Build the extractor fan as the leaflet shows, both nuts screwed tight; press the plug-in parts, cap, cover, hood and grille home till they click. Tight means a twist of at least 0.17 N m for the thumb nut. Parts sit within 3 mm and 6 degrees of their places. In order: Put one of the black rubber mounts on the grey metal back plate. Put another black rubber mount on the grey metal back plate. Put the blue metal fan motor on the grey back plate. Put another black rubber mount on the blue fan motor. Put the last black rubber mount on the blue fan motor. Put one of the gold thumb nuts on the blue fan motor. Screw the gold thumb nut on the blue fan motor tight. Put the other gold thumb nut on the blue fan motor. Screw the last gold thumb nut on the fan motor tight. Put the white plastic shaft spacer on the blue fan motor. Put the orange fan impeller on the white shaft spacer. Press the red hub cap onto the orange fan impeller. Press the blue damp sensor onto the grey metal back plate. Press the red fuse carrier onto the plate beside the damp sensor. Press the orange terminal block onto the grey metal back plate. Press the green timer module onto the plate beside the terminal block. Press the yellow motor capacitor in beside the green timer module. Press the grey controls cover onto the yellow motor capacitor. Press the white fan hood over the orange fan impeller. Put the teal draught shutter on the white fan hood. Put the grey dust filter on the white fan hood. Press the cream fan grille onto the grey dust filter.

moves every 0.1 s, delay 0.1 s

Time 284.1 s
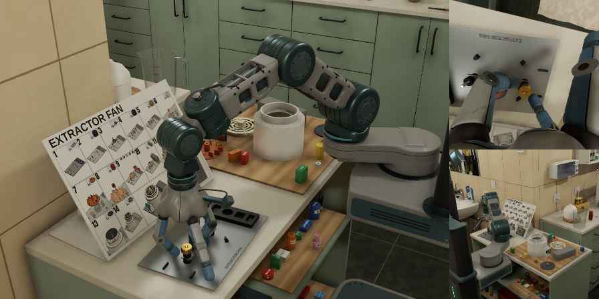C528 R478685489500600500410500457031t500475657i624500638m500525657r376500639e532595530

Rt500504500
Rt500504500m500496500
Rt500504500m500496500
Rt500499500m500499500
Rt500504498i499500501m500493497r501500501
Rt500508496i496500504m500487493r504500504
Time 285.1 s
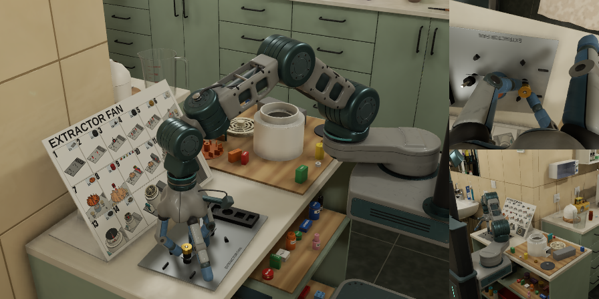C528 R478685489500600500410500457019t500481656i617500644m500519656r383500644e532595530

Ri494500504r506500504
Ri495500503m500483491r505500503
Ri493500504r507500504
Ri493500504r507500504
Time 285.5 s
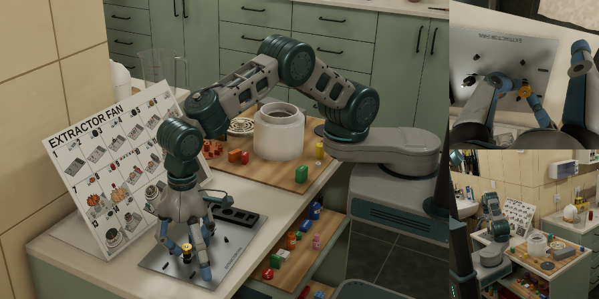C528 R478685489500600500410500457019t500481656i610500649m500519657r390500649e532595530

Ri493500504r507500504
Ri493500504r507500504
hold
R500498500
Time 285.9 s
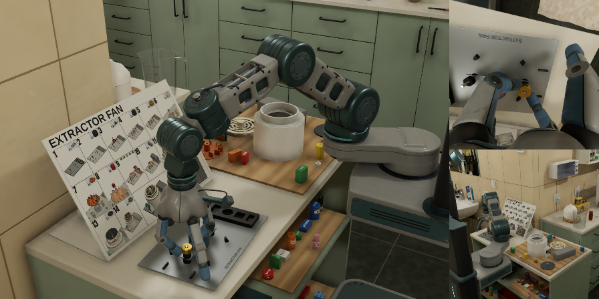C528 R478685489500600500410500457019t500481656i601500654m500519657r399500654e532595530

hold
hold
R501499500500511500500
R501499500500522500500
R500499500500527500500
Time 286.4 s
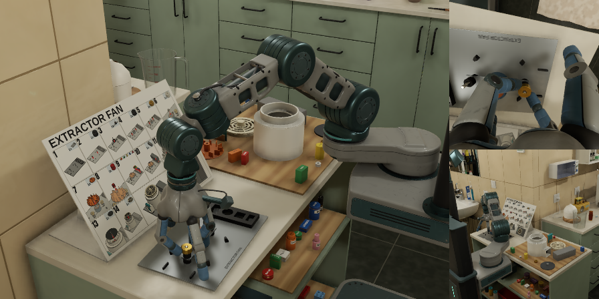C528 R478685489500600500407500463019t500481657i599500655m500519657r401500655e532595530

R500499500500527500500
R500499500500527500500
R500498500500527500500e500501501
R500498500500527500500
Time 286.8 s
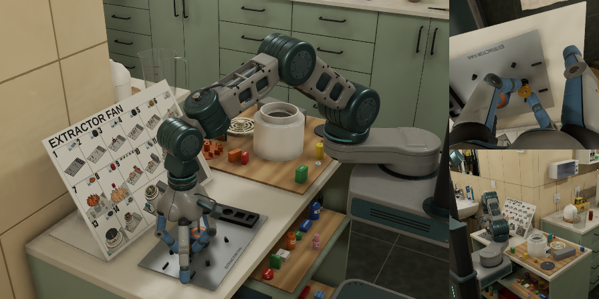C528 R478685489500600500400500502019t500481657i599500655m500519657r401500655e532594529

R500499501500526500500
R500499500500526500500
R500498500500527500500
R500500500500500500500i499500500m500486493r501500500
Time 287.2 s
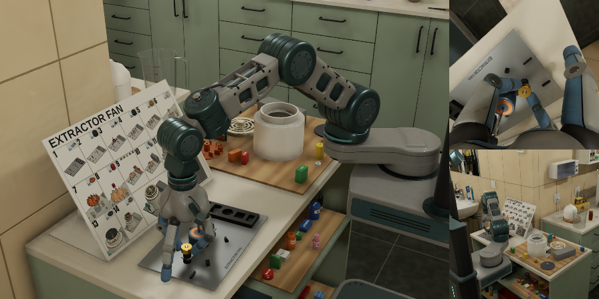C528 R477685489500600500408500540019t500479657i599500655m500517656r400500655e532594529

Rr501500500
Ri498500500m500492496r501500500
Rt500510495m500490495
R500500499
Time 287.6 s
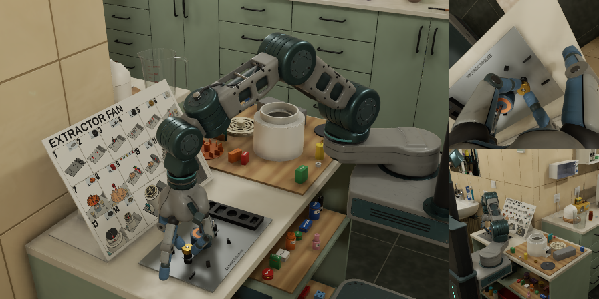C528 R477685489500600500408500539012t500481657i598500655m500512653r402500656e532594529

R500500500
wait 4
R500500500500500500500
hold
hold
Rm500489494
Rt500506497m500493496
Rt500501499m500498499
Rt500499500m500502500
Rt500497500m500504500
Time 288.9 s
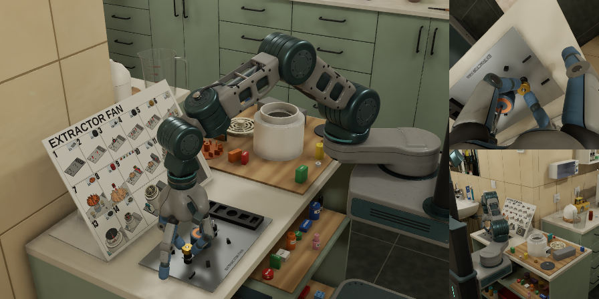C528 R477685490500600500409500540014t500479657i597500655m500512653r402500656e532594529

Rt500497500m500504500
hold
Rt500498500i510500495m500505502r490500495
Ri517500490m500506503r485500491
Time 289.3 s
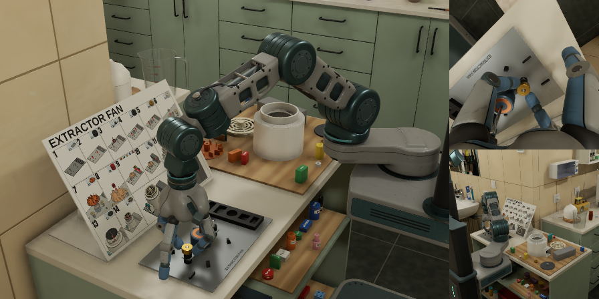C528 R477685489500600500408500540021t500476657i597500655m500516654r402500656e532594529

R500500500500495500500t500499500i516500491m500507503r485500491
R500500499500481500500i516500489r486500490
R500500499500469500500i512500492m500504501r489500492
R501500499500463500500r491500493
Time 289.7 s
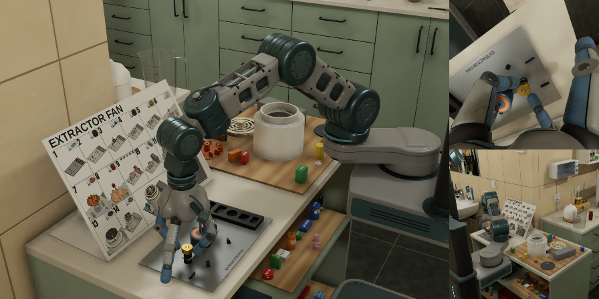C528 R477685489500600500403500523029t500475657i617500644m500523657r384500645e532594529

R501500499500463500500i505500496m500502501r494500495
R501500499500463500500r496500497
R501500499500468500500
R500499500500481500500i501500499
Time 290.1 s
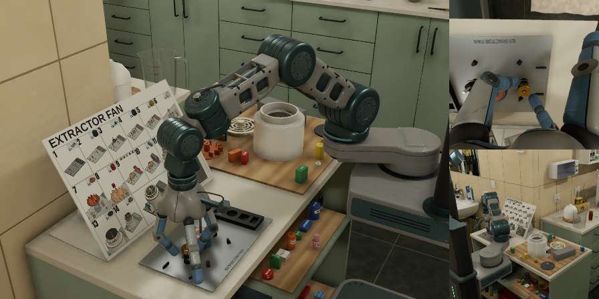C528 R478685489500600500405500468031t500475657i623500639m500526657r377500639e532595530

R500499500
R500500500
hold
hold
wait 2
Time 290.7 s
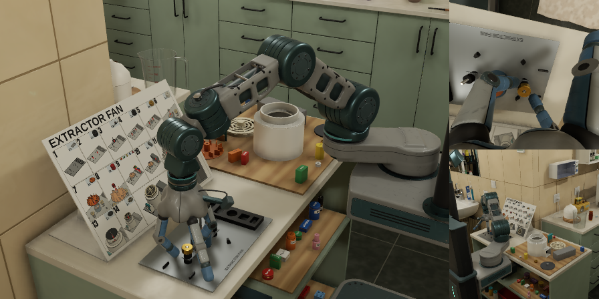C528 R478685489500600500409500458032t500475657i624500638m500526658r376500638e532595530

hold
Rt500504500m500495500
hold
Rt500504500m500495500
Rt500499500m500495500
Rt500499500m500495500
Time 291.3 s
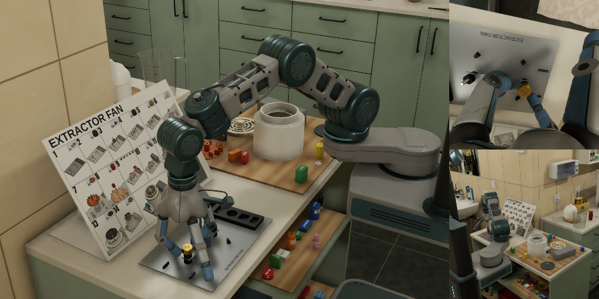C528 R478685489500600500409500459023t500478658i624500638m500521658r376500638e532595530

Rm500494500
Rt500505498m500494497
Rt500510496i496500503m500488493r504500503
Rt500513494i493500506m500482489r507500506
hold
Rt500511495i493500505r507500505
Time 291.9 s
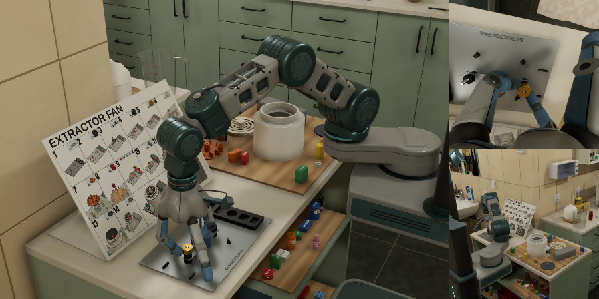C528 R478685489500600500409500459019t500480657i620500641m500518657r380500641e532595530

Ri493500505r507500505
Ri493500505r507500505
R500499500500506500500i493500505r507500505
R500499500500517500500i493500505r507500505
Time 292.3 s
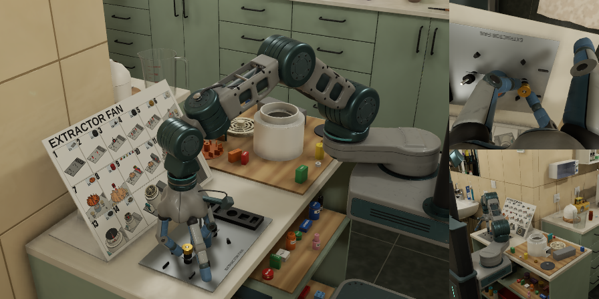C528 R478685489500600500409500459019t500480657i612500647m500518657r388500647e532595530

R500499500500524500500i493500504r507500504
R500499500500526500500i494500504r507500504
R500499500500527500500
R500499500500527500500i496500502r505500502
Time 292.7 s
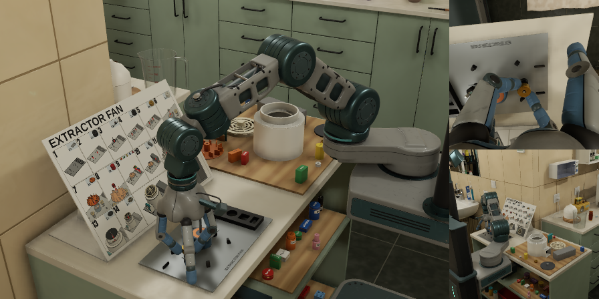C528 R478685489500600500401500488019t500480657i604500653m500517657r396500653e532595529

R500499500500526500500i499500500r504500502
R500499500500526500500
R500499499500526500500i499500500m500483491r503500501
R500499499500526500500i497500501
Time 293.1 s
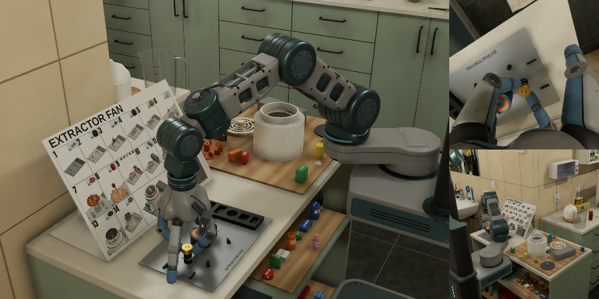C528 R478685489500600500404500528019t500480657i602500654m500517657r401500655e532594528

R500499499500526501500
R500499499500527501500i497500501
R499499499500527500500
R499499499499526500500
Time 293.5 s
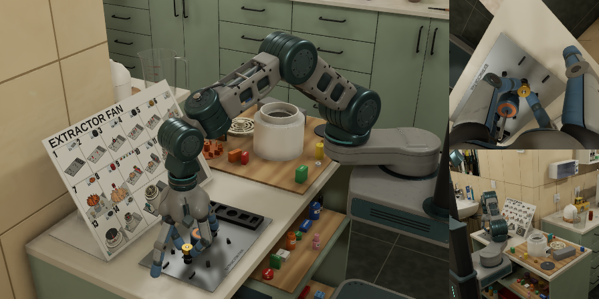C528 R478685489500600500423500563019t500480657i598500655m500517657r403500656e532593528

R499499499499526500500e500500502
R499499500500526500500
R499499500500526500500
R499499499500527501500
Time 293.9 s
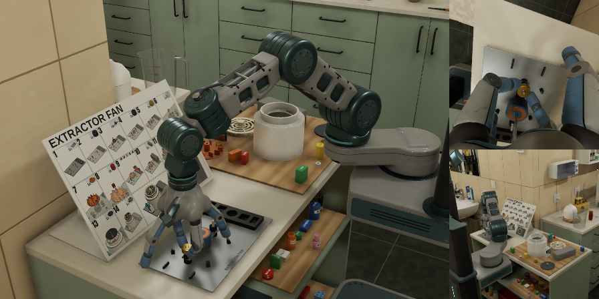C528 R478685489501600500453500588019t500480657i597500656m500517657r403500656e532593528

R499499499500521501500
R499499500500510500500
hold
hold
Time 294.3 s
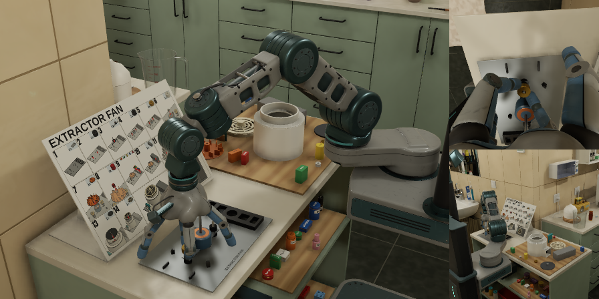C528 R478685489500600500480500598019t500480657i597500656m500518657r403500656e533592527

R500500500500500500500
hold
hold
hold
R500500500
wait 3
Rm500484491
Rt500505498m500492496
Rt500499500m500501500
Rt500497500m500502500
Rt500496500m500504500
Rt500497500
Ri503500498m500505500r497500498
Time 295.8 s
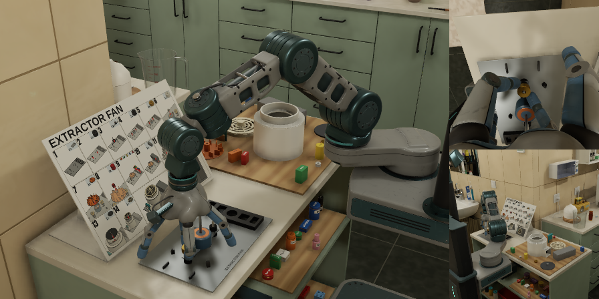C528 R478685489500600500481500598024t500477657i597500656m500520657r403500656e532592527

Ri515500492r485500492
Ri518500489r482500489
R500499500500489500500i515500491r485500491
R499499500500473501500i514500490r486500490
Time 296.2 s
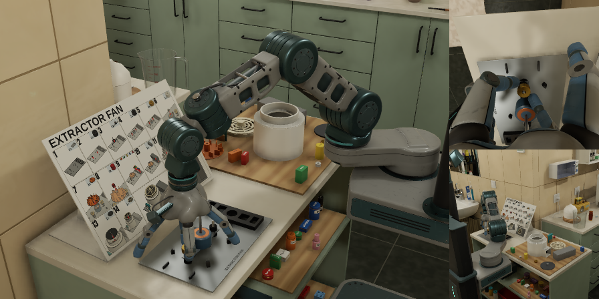C528 R478685489501600500481500598031t500475657i609500650m500525657r392500650e532592527

R498499500500463501500t500499501i510500492r490500492
R499499500500460500500
R500500500500460499500i503500497r496500497
R500500500500460500500
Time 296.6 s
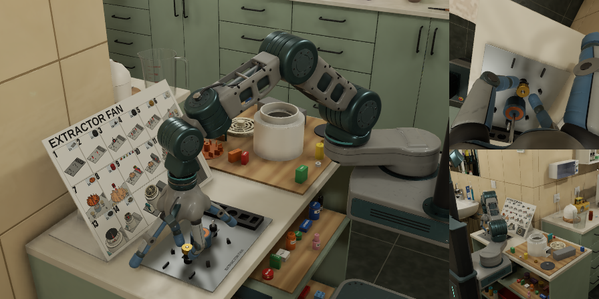C528 R478685489500600500437500578032t500474658i622500640m500525658r379500640e532593527

R500500500500460500500i501500499
R500500500500460500500
R500500500500460500500
R500500501500460500500
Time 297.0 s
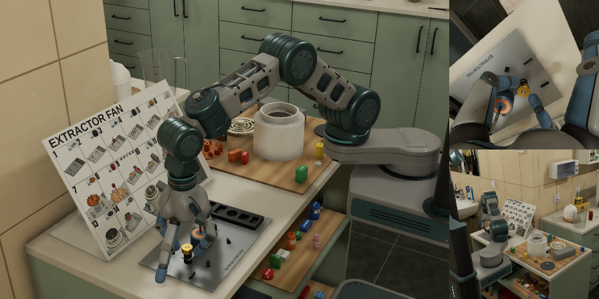C528 R478685488500600500404500528032t500474658i624500638m500525658r376500638e532594528

R501500500500460500500
R500500500500461500500
R500499500500471500500
R500499500500487500500
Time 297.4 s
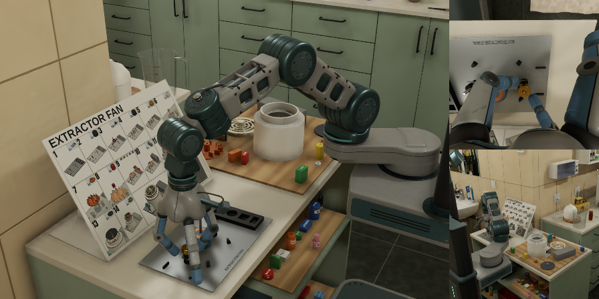C528 R478685489500600500405500469032t500474658i624500638m500525658r376500638e532595529

hold
hold
Rt500506500m500495500
hold
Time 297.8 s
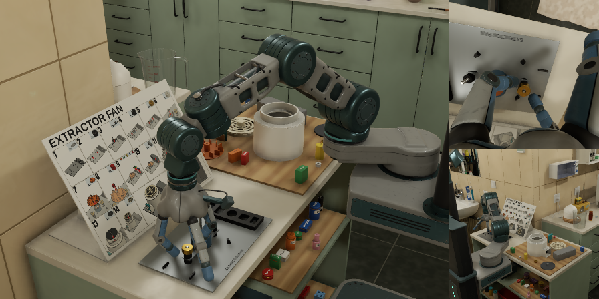C528 R478685489500600500409500458032t500474658i624500638m500525658r376500638e532595529

Rt500506500m500495500
Rt500501499m500495500
R500500500t500500499m500495500
Rt500505498m500496498
Rt500510496i498500502m500491495r502500502
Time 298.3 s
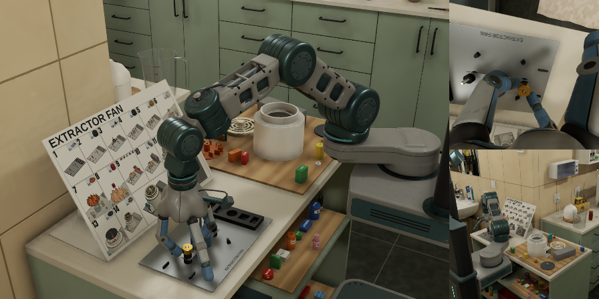C528 R478685489500600500409500458022t500478658i624500638m500519658r376500638e532595529

Rt500514494i495500504m500484491r506500505
Rt500514494i493500506m500482490r507500506
Rt500513494i493500505r507500506
Ri493500505r507500505
Ri493500505r507500505
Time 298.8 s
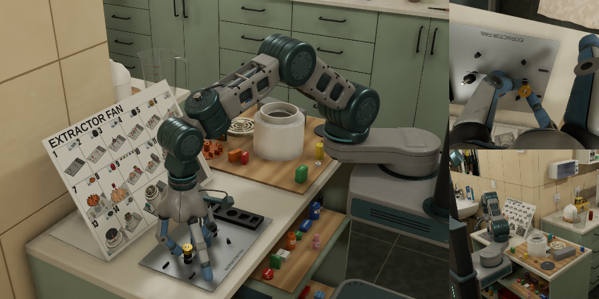C528 R478685489500600500409500458019t500481657i618500643m500519657r383500644e532595529

Ri493500505r507500505
Ri494500504r507500505
Ri493500504r507500504
R500500499500502500500i494500504r504500502
